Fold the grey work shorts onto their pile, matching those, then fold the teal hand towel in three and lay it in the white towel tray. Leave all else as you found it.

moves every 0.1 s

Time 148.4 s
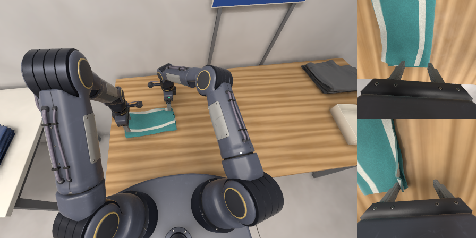C558 R485688398500600500490500600090e528591343 L435679355500600500511500401061e442554312 E492558

R499497509 L500505494
R499495509 L501505495
R499494509 L501505496
R499494507 L500505497
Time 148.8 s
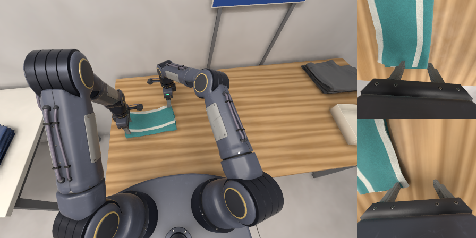C558 R485687402500600500490500600090e526595344 L435681353500600500511500401061e442555313 E492558

R500493505 L500504498
R500494503 L500503498
R500496502
L501500499
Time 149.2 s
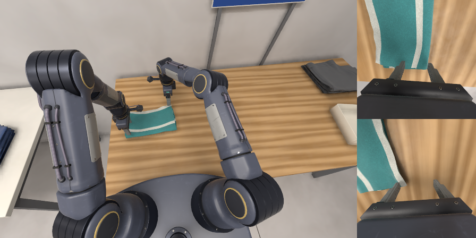C558 R484685404500600500490500600090e525596344 L435683352500600500511500401061e441556313 E492558

Le504502502
hold
hold
R500497498 L500500499
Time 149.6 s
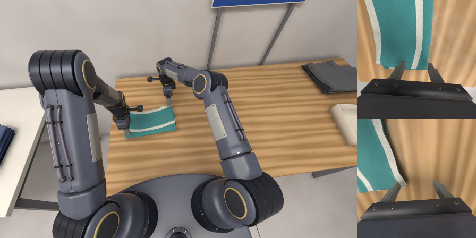C558 R484685404500600500490500600090e525596344 L435683353500600500511500401061e442556313 E492558

R500493498500499500500
R500488496 L501500500
R500485493500499500500 L501501500500499500500
R500485489500499500500 L501501500500498500500
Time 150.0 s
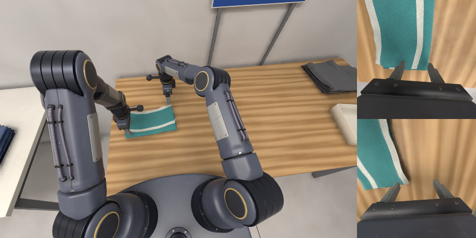C558 R484680402500600500489500599090e526592343 L435684353500600500512500401061e443557314 E492558

R500488485500498500492 L501501500
R500492479500498500500 L501501500500499500500
R500497473500498500485e511481496 L502501500500498500500
R501500466500498500500 L502501501
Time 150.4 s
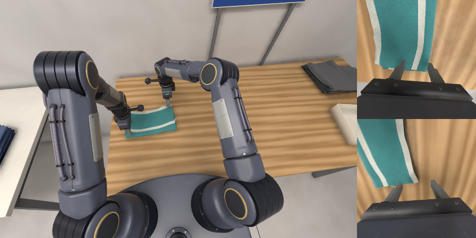C558 R484678393500600500486500599075e530583341 L436685353500600500514500401061e443558315 E492558

R502501460500497500492 L502501501500499500500
R502500456500497500500 L501502500500498500500
R502501457500498500492 L501502500
R502502463500498500500 L501501500501498500500
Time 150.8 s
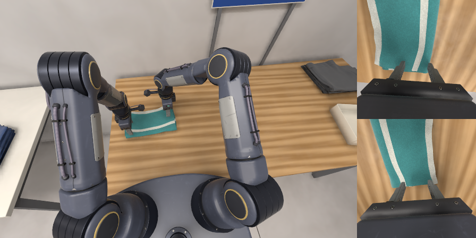C558 R484678377500600501483499599060e533572337 L436685354500600500516500401061e444559316 E492558

R501503470499498500500 L502501500
R501506477499498500500 L502501500500499500500
R501510482 L502502501500499500500
R501513487 L501501500500498500500
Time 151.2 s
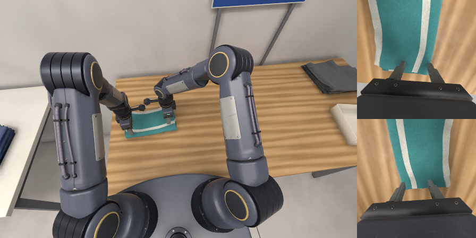C558 R485682366500600500480500598060e532569335 L437686354500600500518500402061e444559316 E492558

R501515491 L501501500
R501512495
R501506497
R500502498
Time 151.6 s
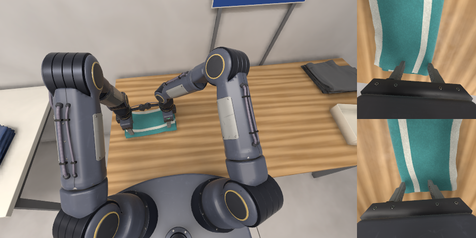C558 R485686365500600500480500598060e531571336 L437687355500600500519500402061e444560316 E492558

hold
hold
hold
R500502500 L500502500
R500507502 L500507502
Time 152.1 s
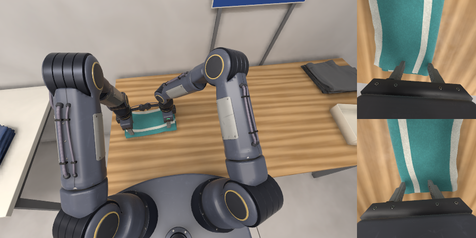C558 R485687365500600500480500598060e531571336 L437687355500600500519500402061e444560317 E492558

R500511503 L500510504
R500512504 L500510504
R500510502 L500508503
R501506501 L500506501
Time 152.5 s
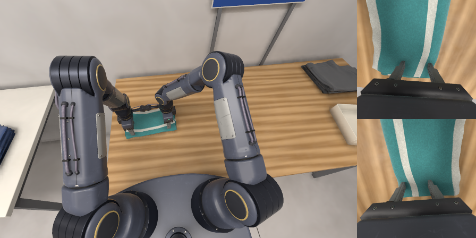C558 R485692366500600500480500598060e529575338 L437692357500600500519500402061e444564319 E492558

R501503500 L500503500500499500497
R501503500 L500502499500499500490
L500502499500500500490
L500502499501501500490
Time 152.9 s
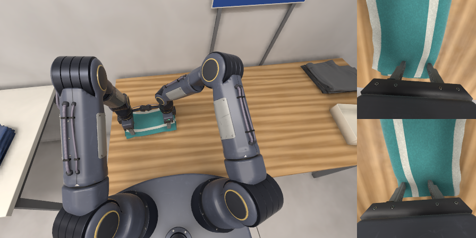C558 R485692367500600500480500598060e529576338 L437692357500600499520499402058e444564320 E492558

L500502499501500500505
L500501499500500501509
hold
L500502499500500500500
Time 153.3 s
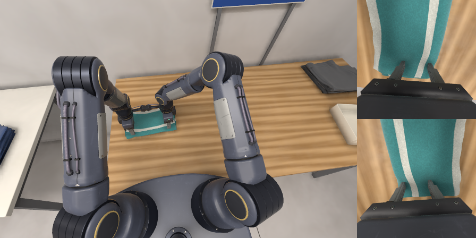C558 R485692367500600500480500598060e529576338 L437692357500600500520500402060e444564320 E492558

hold
hold
R501502500501500500494 L500502498500500500494
R500503501 L500502499
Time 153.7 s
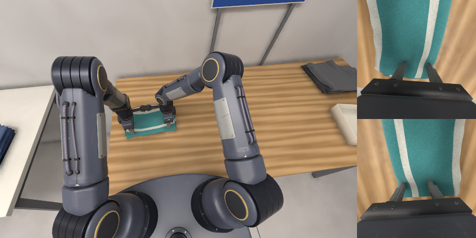C558 R485692367500600500480500598060e529575338 L437692357500600500520500402054e444564320 E492558

R500502501500500500490 L500502500500500500495
R500502502
R501502501500500500492 L500502500500500500495
R501502501 L499502501
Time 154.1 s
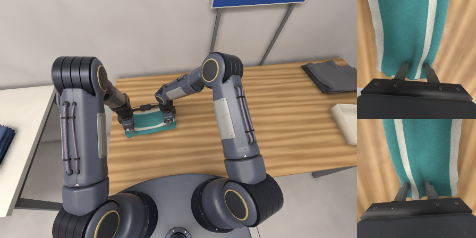C558 R484692368500600500480500598044e529576339 L437692358500600500520500402045e444565320 E492558

R501503501500500500495 L499502501500500500494
hold
R501502501500500500495 L499502500500500500495
L499502501
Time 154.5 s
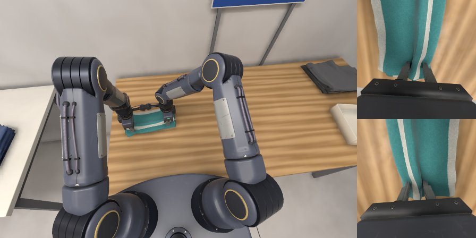C558 R484692368499600500480500598034e529576339 L437692358501600500520500402035e444565321 E492558

R501503501500500500495 L499502501500501501494
R501502502 L499502501
R501502501500500499494 L499502501500500500495
R501503502
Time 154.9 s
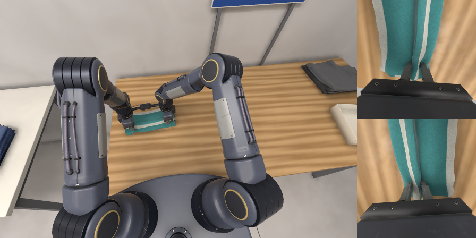C558 R484692369500600500480500598025e529577339 L436692359500600500520499402025e444565321 E492558

R501502501501500500494 L499502501500500500493
R501502501 L499502501
R501503501500500500492 L499503501500500501494
R501503502
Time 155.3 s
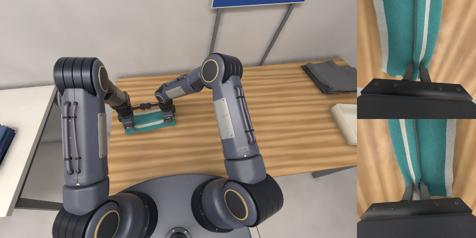C558 R484692370500600500480500598018e529577339 L436692360500600499520499402017e444566321 E492558

R501503502500500500491 L499502502501500500493
hold
R501503502 L499503502501500500493
L499502502
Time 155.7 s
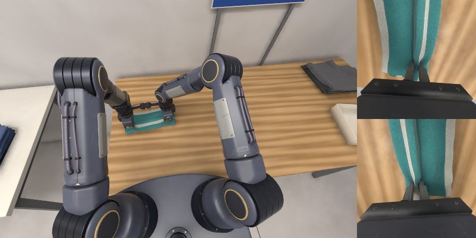C558 R484692371499600500480500598015e529577340 L436692361500600500520500402012e444566321 E492558

R501503502500500499493 L499502502500500500494
R501502502 L499502502500500500494
L499502501501500500494
R501503500
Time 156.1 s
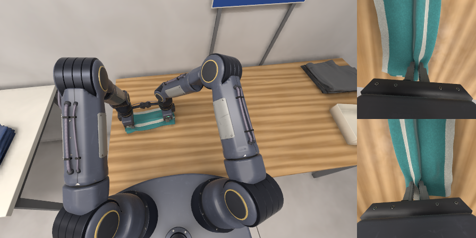C558 R483692371500600500480500598014e529578339 L436692361500600500520500402011e444566321 E492558

L499502500
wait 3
R502501499 L499500500
R502498499 L499497500
R502492499 L499492500
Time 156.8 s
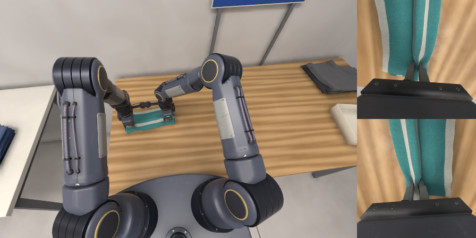C558 R483691371500600500480500598014e529577339 L436691361500600500520500402011e444565321 E492558

R502486499 L499486500
R502482499 L500481499
R501479499 L500479499
R502478499 L500479499
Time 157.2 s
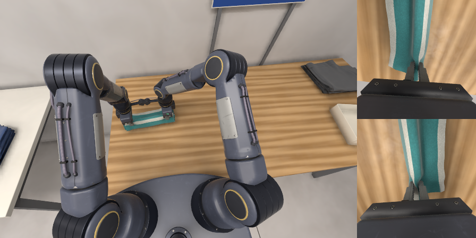C558 R484685371500600500480500598012e531573337 L436684361500600501520500402011e444560317 E492558

R502478499 L500479500
R501479499 L500479499
R501479499 L500479499
R501479499 L501479499
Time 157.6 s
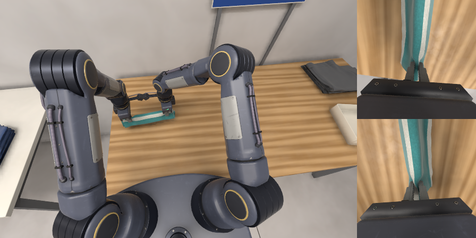C558 R484676371500600500480500598012e533568334 L436675361500600501520501402011e444555313 E492558

R502479499 L501479499499501501500
R503479498500501500500 L502479499
R505479497 L504479499500501500500
R508480496500501500500 L507481497500501500500e506491490
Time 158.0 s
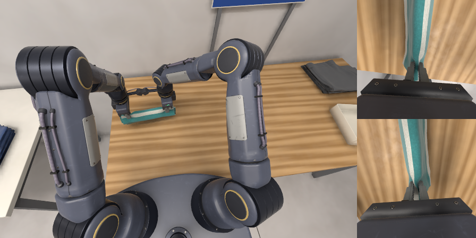C558 R485667370500600500481499598012e536562331 L437667361500600500519500402011e444550308 E492558

R510480495500502500500 L510480496500502500500e508491489
R513481494 L513480495
R516480493499501499500 L515480496500502500500
R518480492499501499500 L517480495
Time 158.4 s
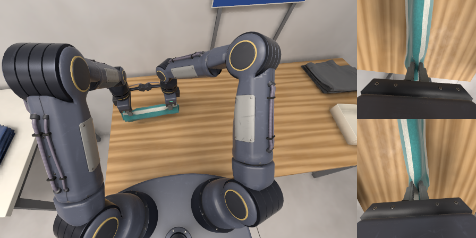C558 R490658368500600500483500598012e542556327 L443658360500600500517500401011e447546303 E492558

R520481492500502500500 L518480494
R522481491500502500500 L520481493500502500500
R523480490 L521481493
R521483491500501499500 L520483494499502501500
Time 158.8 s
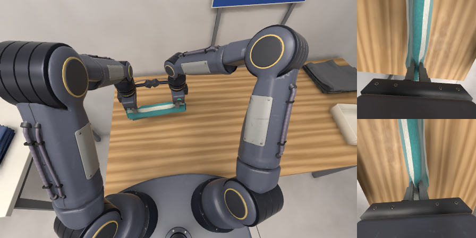C558 R499650365499600500485500599012e549550321 L451650358500600501515501401011e450541297 E492558

R519485492500502499500 L518485494
R513490494 L512489496500501500500
R508494496 L507494497
R504497498 L503497498
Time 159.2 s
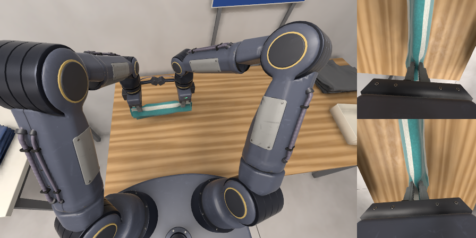C558 R504646363500600500486500599012e553546317 L456645357500600500513500401011e451539293 E492558

hold
hold
L499500499
hold
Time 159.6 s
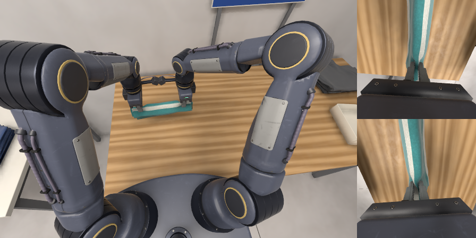C558 R505645363500600500486500599012e554546316 L457645356500600500513500401011e452539293 E492558

hold
hold
hold
hold
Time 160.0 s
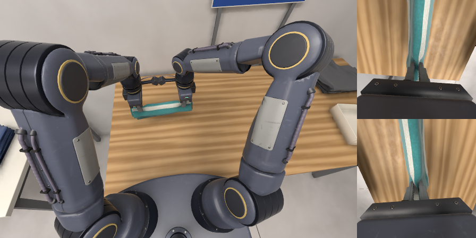C558 R505645363500600500486500599012e554546316 L457645356500600500513500401011e452539293 E492558

B500499500
B500496500
B500491499
B500486498
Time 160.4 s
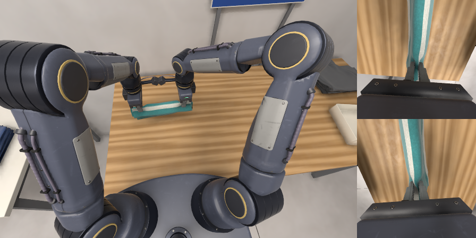C558 R505645363500600500486500599012e554546316 L457645356500600500513500401011e452539293 E492558

R502499499 B500481498
B499477498
B499472497
B499467496
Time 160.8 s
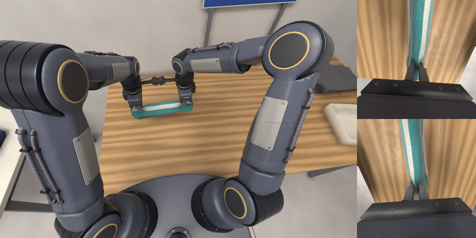C558 R505645363500600500486500599012e554546316 L457645356500600500513500401011e452539293 E492558

B500463496
B500459496
B499455495
B499452495
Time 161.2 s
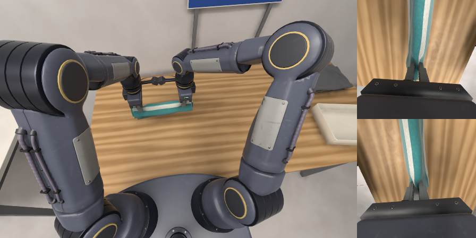C558 R505645363500600500486500599012e554546316 L457645356500600500513500401011e452539293 E492558

B499447494
B499445494
B499441494
B499438493
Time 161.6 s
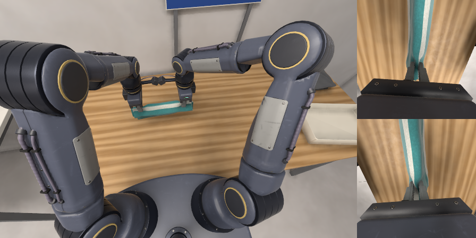C558 R505645363500600500486500599012e554546316 L457645356500600500513500401011e452539293 E492558

B499436493
B499432493
B499429493
B498429492
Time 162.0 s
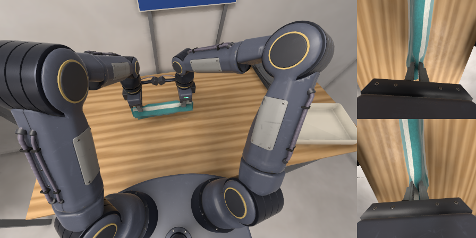C558 R505645363500600500486500599012e558546316 L457645356500600500513500401010e455539294 E492558

B498426492
B498427492
B499424492
B499424491
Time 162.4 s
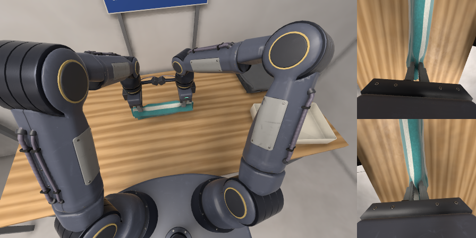C558 R505645363500600500486500599012e554546316 L457645356500600500514500401010e452539293 E492558

B499423491
B498424492
B498423492
B498423492
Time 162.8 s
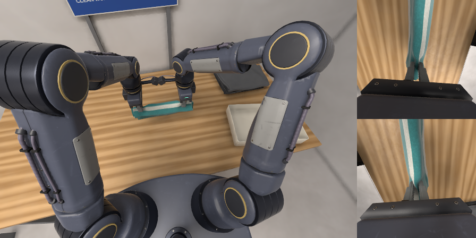C558 R505645363500600500486500599012e554546316 L457645356500600500514500401010e452539293 E492558

B499425492
B499425492
B499426492
B498428492
